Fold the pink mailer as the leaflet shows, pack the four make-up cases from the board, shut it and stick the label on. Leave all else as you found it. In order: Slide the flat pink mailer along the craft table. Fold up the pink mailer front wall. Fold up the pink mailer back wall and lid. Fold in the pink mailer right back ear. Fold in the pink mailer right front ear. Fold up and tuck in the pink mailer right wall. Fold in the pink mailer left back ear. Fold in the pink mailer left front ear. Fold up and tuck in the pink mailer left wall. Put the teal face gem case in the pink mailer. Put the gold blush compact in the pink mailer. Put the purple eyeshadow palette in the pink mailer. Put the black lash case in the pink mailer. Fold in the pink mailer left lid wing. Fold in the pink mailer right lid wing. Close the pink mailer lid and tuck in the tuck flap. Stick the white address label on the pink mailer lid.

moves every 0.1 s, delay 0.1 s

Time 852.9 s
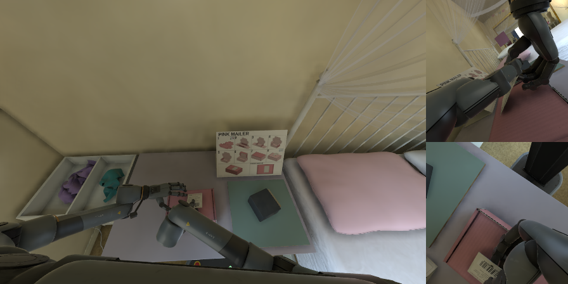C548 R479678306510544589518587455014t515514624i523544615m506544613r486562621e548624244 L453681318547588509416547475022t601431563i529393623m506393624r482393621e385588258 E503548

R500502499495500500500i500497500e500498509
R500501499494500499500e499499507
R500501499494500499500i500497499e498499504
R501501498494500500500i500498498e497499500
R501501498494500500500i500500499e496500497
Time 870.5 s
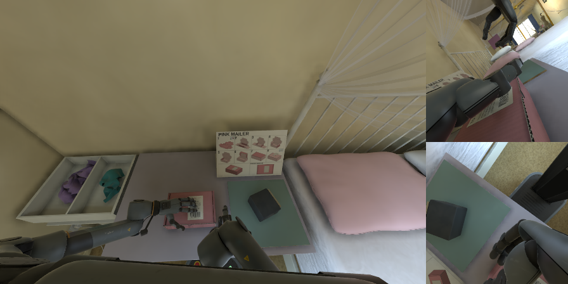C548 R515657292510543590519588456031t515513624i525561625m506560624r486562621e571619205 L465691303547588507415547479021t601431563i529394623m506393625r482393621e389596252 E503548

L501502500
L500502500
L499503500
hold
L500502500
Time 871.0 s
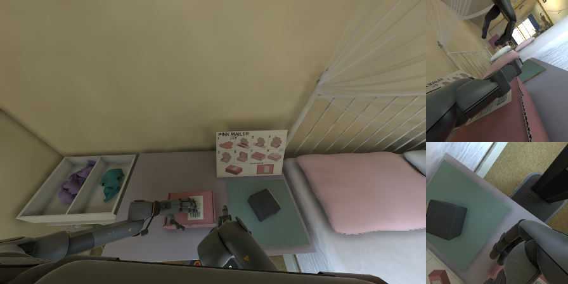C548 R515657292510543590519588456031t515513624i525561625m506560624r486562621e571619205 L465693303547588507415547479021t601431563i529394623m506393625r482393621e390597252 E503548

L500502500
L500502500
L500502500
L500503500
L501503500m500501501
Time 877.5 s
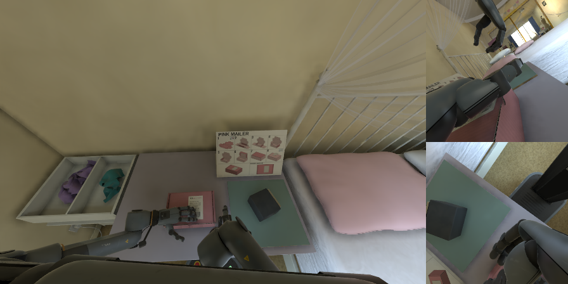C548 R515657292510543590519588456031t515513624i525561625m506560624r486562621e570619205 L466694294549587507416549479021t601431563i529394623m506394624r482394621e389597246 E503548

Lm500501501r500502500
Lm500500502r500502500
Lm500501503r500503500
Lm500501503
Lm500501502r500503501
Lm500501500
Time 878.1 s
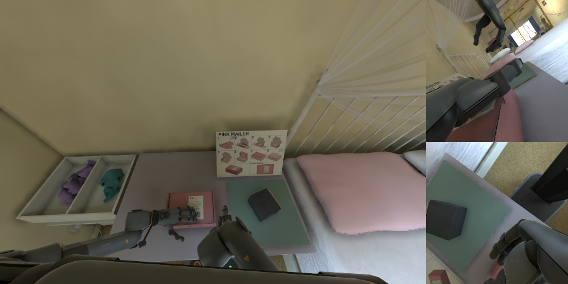C548 R515657292510543590519588456031t515513624i525561625m506560624r486562621e571619205 L466694294549587507415549479020t601431563i529396624m506392626r482397621e389597246 E503548

Lm500501499r500501501
Lm500499497r500500501
Lm500499497r500499500
Lm500500497r500499500
Lm500501500
Lm500501502r500500499
L501499500i500502501
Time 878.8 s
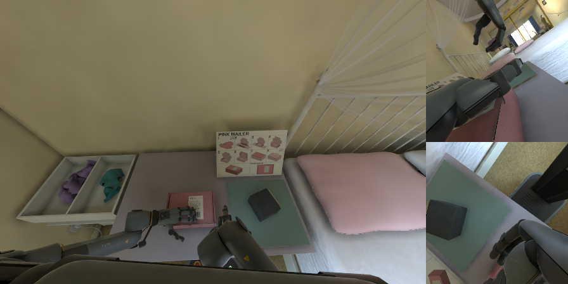C548 R515657292510543590519588456031t515513624i525561625m506560624r486562621e571619205 L466694294548587507415549479020t601431563i529396624m506392623r482395621e389597246 E503548

L502495500i499505502r500501499
L504494502i500502501m500501502r500501500
L507496505500500502500i500499500m500500501
L510499506i500497499r500500501
L511500507499500501500m500500499
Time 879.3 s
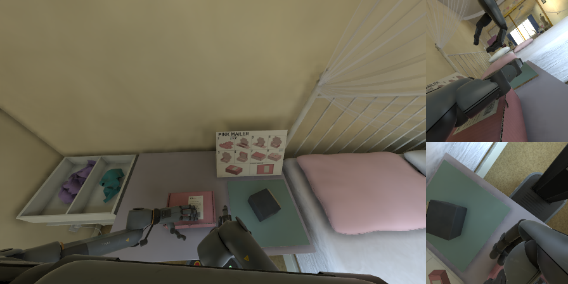C548 R515657292510543590519588456031t515513624i525561625m506560624r486562621e571619205 L468692295547588507414547479019t601431563i529398625m506393625r482396620e388596247 E503548

L509500506
Li500499500
L501500501
hold
hold
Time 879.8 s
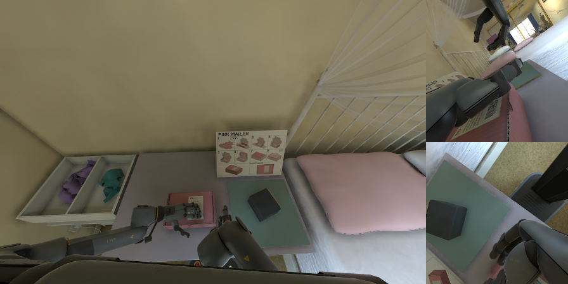C548 R515657292510543590519588456031t515513624i525561625m506560624r486562621e571619205 L471692297546588506414546478020t601431563i529397624m506393625r482396621e389597249 E503548

hold
L501500499501500500500
L502500499
L502500500501501499500
L501500500
L501501500
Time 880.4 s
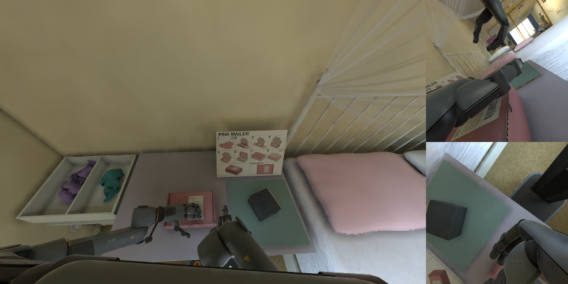C548 R515657292510543590519588456031t515513624i525561625m506560624r486562621e571619205 L472692297547588507414547479019t601431563i529397625m506393625r482396621e390598249 E503548

L501502500
L500502500
L500502499
L500503499
L500503500
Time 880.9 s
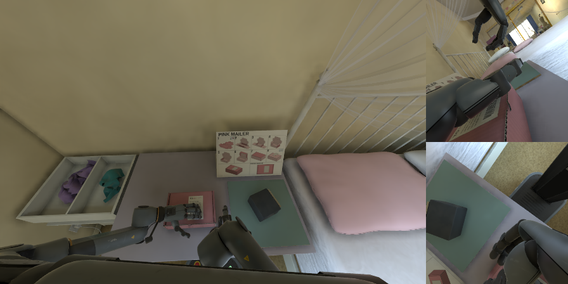C548 R515657292510543590519588456031t515513624i525561625m506560624r486562621e571619205 L472693297547588507414548480019t601431563i529397625m506393625r482396621e390598249 E503548

hold
L500503500i500498499
L500504500
L500504500i500497499m500501501
L500504500i501494498m500502501r500501500
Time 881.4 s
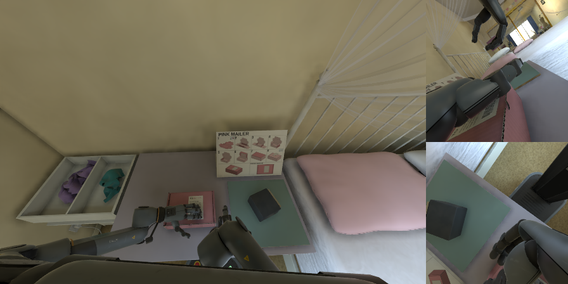C548 R515657292510543590519588456031t515513624i525561625m506560624r486562621e571619205 L472694297548587507415548480020t601431563i529397624m506392624r482395621e391599249 E503548

L500505500i501494498
L500506500i500498499m500504502r500503500
Li500503501m500506502
Li500504501m500508502r500505501
Li500503501m500510502r501506502
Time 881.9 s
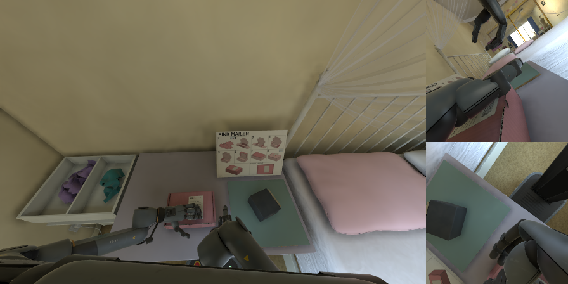C548 R515657292510543590519588456031t515513624i525561625m506560624r486562621e571619205 L472694297549587508415550480022t601431563i529394623m506391624r482395620e392600249 E503548

Li500503501m500511502r501506503
L499500500499500501500i500501500m500511501
L499501500i500498499m500511501r500504502
Li501494498m500508500r500501501
Lm500503501r500498499
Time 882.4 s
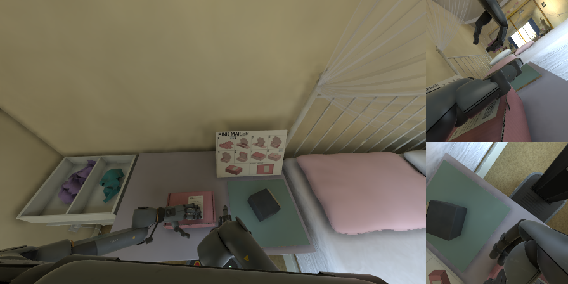C548 R515657292510543590519588456031t515513624i525561625m506560624r486562621e570619205 L472693297550586508416551480017t601431563i529399625m506397625r483399623e391600249 E503548

Lm500499500r500495498
Li500501500m500497500r499494496
L500500501499499503500i500503501m500495500r499495496
L500495502m500496500r500500499
L499493505499500502500r500502502
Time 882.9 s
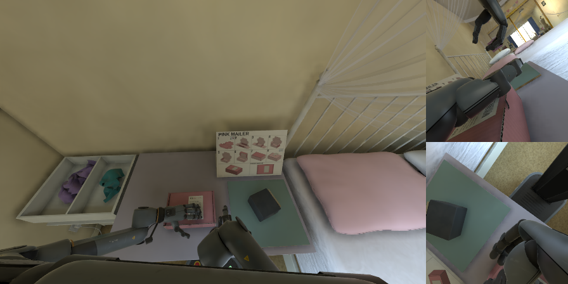C548 R515657292510543590519588456031t515513624i525561625m506560624r486562621e571619205 L472694297549587508415549480021t601431563i529395624m506392624r482393619e391599248 E503548

L499495510499500502500m500501500r500503502
L499498513m500502500
L499500514499500501500m500503500
L499501514
L499501514
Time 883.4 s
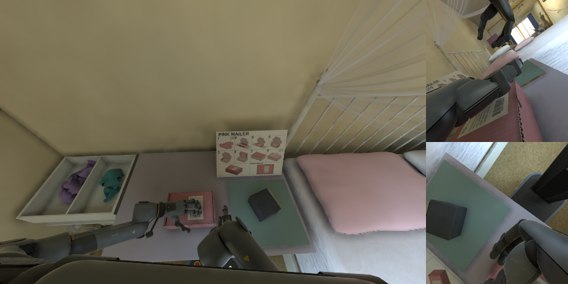C548 R515657292510543590519588456031t515513624i525561625m506560624r486562621e571619205 L471692302546589507414546479021t601431563i529396624m506392624r482395621e390598252 E503548

L498500513499499501500
L498500513
L498500511
L500500506500500501500
hold
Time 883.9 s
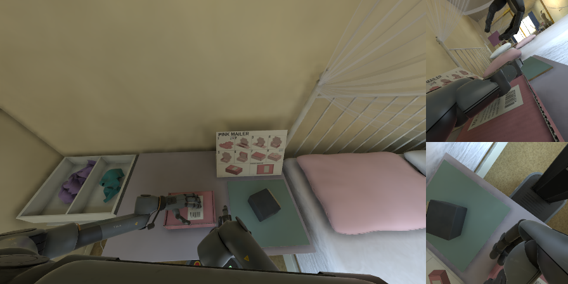C548 R515657292510543590519588456031t515513624i525561625m506560624r486562621e571619205 L470692309545589506414545477020t601431563i529396624m506393624r482395621e392598257 E503548

hold
hold
L500499500501500499500
L500499501501500498500
L500499500501501497500
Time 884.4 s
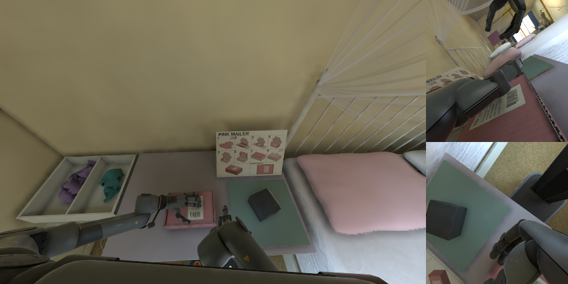C548 R515657292510543590519588456031t515513624i525561625m506560624r486562621e571619205 L470692310545589506413545478020t601431563i529396624m506393624r482395621e392598257 E503548

L500500500
L500502500
hold
L501502500
L500502500
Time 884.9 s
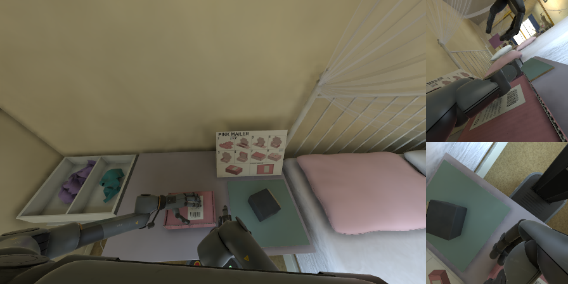C548 R515657292510543590519588456031t515513624i525561625m506560624r486562621e571619205 L470692310547588507415547479020t601431563i529396624m506393624r482395621e393599257 E503548

L500502500
L500502500
L500502500
L500503500
L500503500r500501501
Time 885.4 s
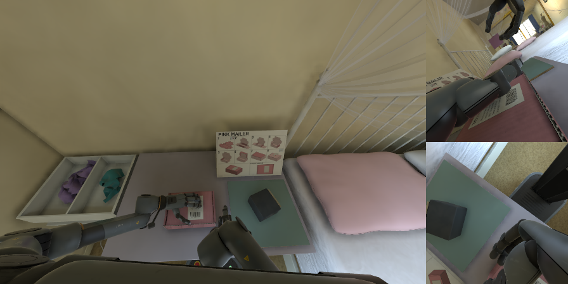C548 R515657292510543590519588456031t515513624i525561625m506560624r486562621e571619205 L471693310547588507415548479021t601431563i529396624m506393624r482395621e393600257 E503548

L500503500i500501501m500501501
L500504500i500505502m500502502r500503502
L500505500i499507502m500503502r500504502
Lm500505502r500505501
L500506500m500505501
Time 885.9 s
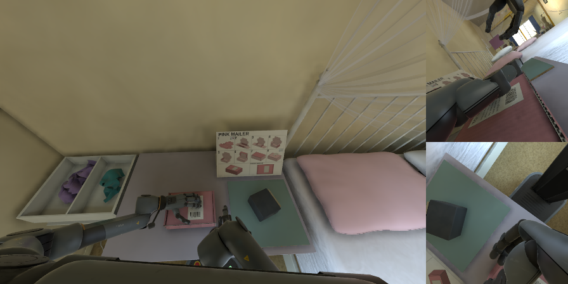C548 R515657292510543590519588456031t515513624i525561625m506560624r486562621e571619205 L471693310549587508415549479020t601431563i529397624m506392625r482395622e394600257 E503548

Li499506502m500506500r500504500
L500500500500500500500i499507502m500505499r500504499
L499500500499500501500r500503499
Li500504501m500502499r500500499
Li500499500m500498500r500496500
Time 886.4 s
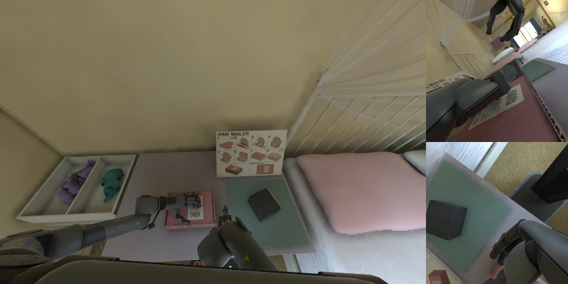C548 R515657292510543590519588456031t515513624i525561625m506560624r486562621e570619205 L471693310550586508416550479016t601431563i528400626m506397624r483399621e394601257 E503548

L499502500500500502500i500496499m500495501
Li501495498m500495501
L500500500i500495499m500495501
L499496500499500502500i501495498r500500501
L496493500m500501500r500501501
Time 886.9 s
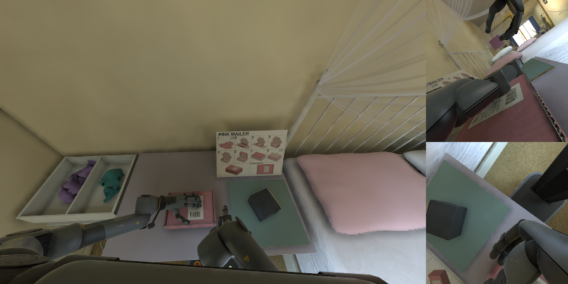C548 R515657292510543590519588456031t515513624i525561625m506560624r486562621e571619205 L471693310548587507415549479022t601431563i529396624m506390625r482395621e394600257 E503548

L491494500500499501500i500501501m500503500
L487498499m500503500
L485500500i500504502
L486500500500500501500
L486500499
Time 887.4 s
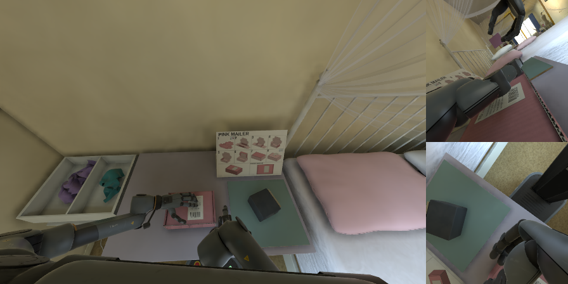C548 R515657292510543590519588456031t515513624i525561625m506560624r486562621e571619205 L465691310547588507415547478021t601431563i529396624m506392625r482396621e391597256 E503548

L487500499500500501500
L492500499
hold
L500500500
hold
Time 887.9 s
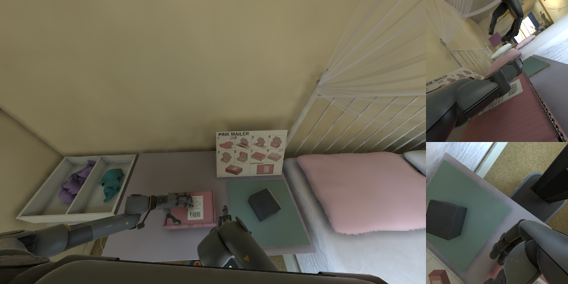C548 R515657292510543590519588456031t515513624i525561625m506560624r486562621e571619205 L460691309545589507414546478020t601431563i529396624m506392625r482396621e389595255 E503548

hold
L500501500
L500502500
L500503500
L500503500
L500502500
L500502500
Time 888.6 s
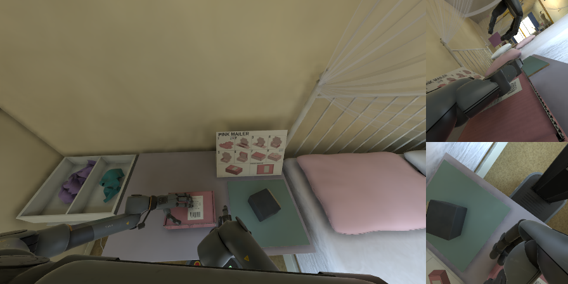C548 R515657292510543590519588456031t515513624i525561625m506560624r486562621e571619205 L460692309546589507414546478020t601431563i529396624m506392625r482396621e390596255 E503548

L500502500
L500503500m500501499r500500499
L500503500m500502499
L499503500m500503499r500500499
L499504499i500503501m500504500
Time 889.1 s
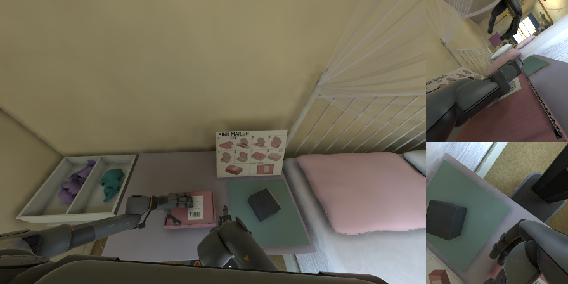C548 R515657292510543590519588456031t515513624i525561625m506560624r486562621e571619205 L460693309546588508414547479021t601431563i529396624m506392624r482395620e390597256 E503548

L499504499i499507502m500505501r500501501
L500505499m500506502r500502502
Li499507502m500507503r500503503
L499507499i499507502m500507504
Li499507502m500508504r500503502
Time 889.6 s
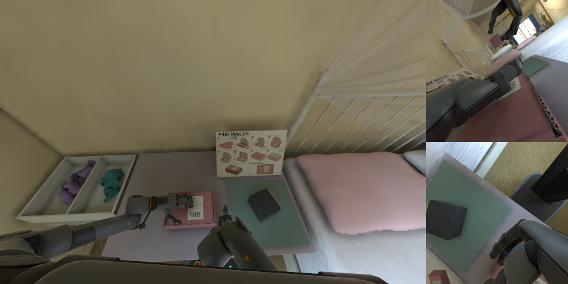C548 R515657292510543590519588456031t515513624i525561625m506560624r486562621e571619205 L460693310547588508415548479020t601431563i529397624m506393624r482395622e391597256 E503548

L500500500499500501500i499507502r500503500
L500500500499500502500m500508502r500501499
Lm500506499r500496497
Li500501500m500499498r500498498
Li500496499m500495496r500499500
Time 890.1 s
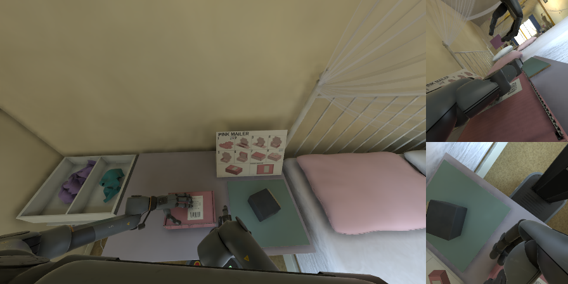C548 R515657292510543590519588456031t515513624i525561625m506560624r486562621e570619205 L460692309548587508415549479016t601431563i528401626m506396626r482396621e390597255 E503548

Li501494498m500494495
L499501499499500502500m500495497
L500497497i500497499m500500501r500501500
L500496493i500495498m500502503r500502500
L500497490i500497499r500501500
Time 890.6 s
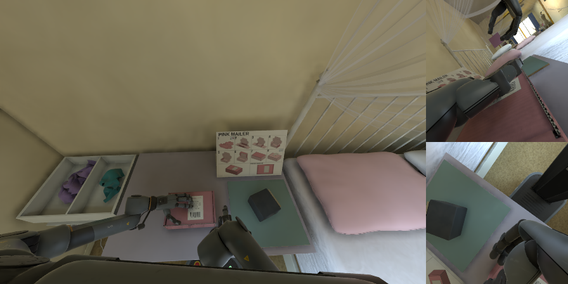C548 R515657291510543590519588456031t515513624i525561625m506560624r486562621e571619205 L460693309546588508414547478022t601431563i529396624m506390622r482395621e390596255 E503548

L500499488i500501500m500502501
L501500487499500500500
L500500487
L501500487i500501500
L500500486i500502501
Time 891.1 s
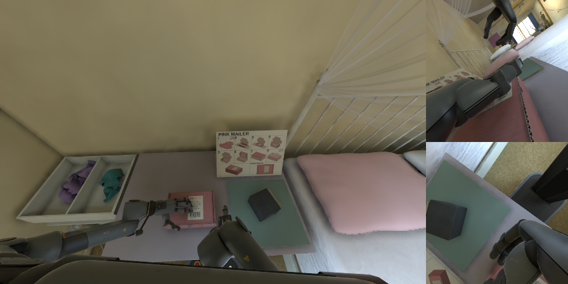C548 R515657292510543590519588456031t515513624i525561625m506560624r486562621e571619205 L460692302546589507414546478020t601431563i529396624m506393624r482396621e388594251 E503548

L501500486
L500500488i500501500
L500500494i500499500
hold
Li500499500
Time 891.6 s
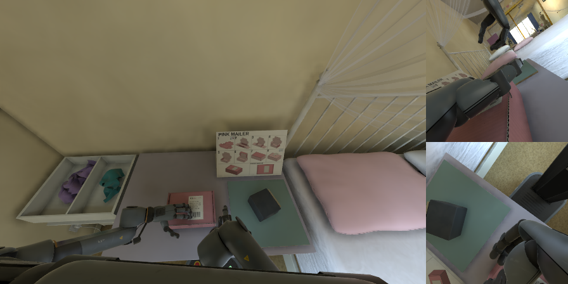C548 R515657292510543590519588456031t515513624i525561625m506560624r486562621e571619205 L460692296546589507414546478020t601431563i529398624m506393624r482396621e386594247 E503548

hold
hold
L501500500
L502501500500501499500
L502501500
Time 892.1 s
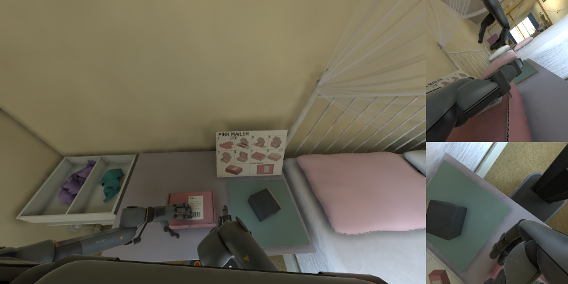C548 R515657292510543590519588456031t515513624i525561625m506560624r486562621e571619205 L460692297546589507414546478020t601431563i529396624m506393624r482396621e386594247 E503548

L501501500
L501501500
L501502500
L500502500
L500502500
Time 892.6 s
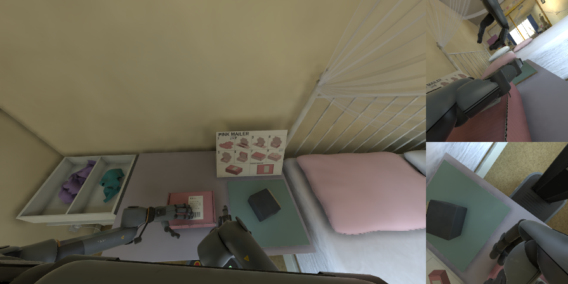C548 R515657292510543590519588456031t515513624i525561625m506560624r486562621e571619205 L461693296547588506414547479020t601431563i529396624m506393624r482396621e387595248 E503548

L500502500
L500502500r500499500
L500503500500500500500
L500503500i500499500m500501501
L500504500r500501500
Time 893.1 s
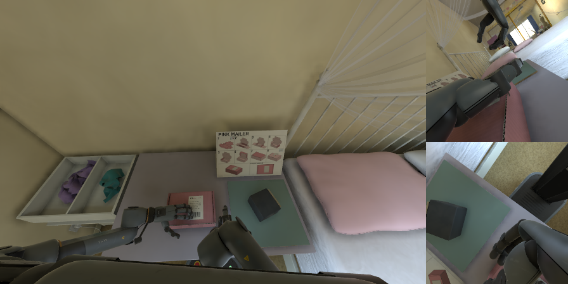C548 R515657292510543590519588456031t515513624i525561625m506560624r486562621e571619205 L461694297547588507415548479021t601431563i529396624m506392624r482395621e388595248 E503548

Lm500503502
L501505500m500504502r500502501
Li500501500m500505502r500503501
L501506500m500507501r500504501
L500500501499500501500i500498499m500508500
